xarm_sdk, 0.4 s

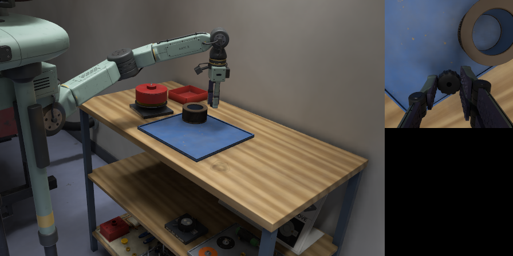R 784 -296 112, 0 0 -100, 77 64 0, 30. Base. Camera -409 -930 607, 78 47 -41, 54 -84 5
arm.set_servo_cartesian([783.6, -295.8, 111.7, 180.0, 0.2, 129.9])
arm.set_gripper_position(213)
base.move(0.0, 0.0, 0.0)

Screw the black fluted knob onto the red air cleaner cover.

arm.set_servo_cartesian([783.3, -291.1, 112.7, 180.0, 0.2, 132.2])
arm.set_gripper_position(155)
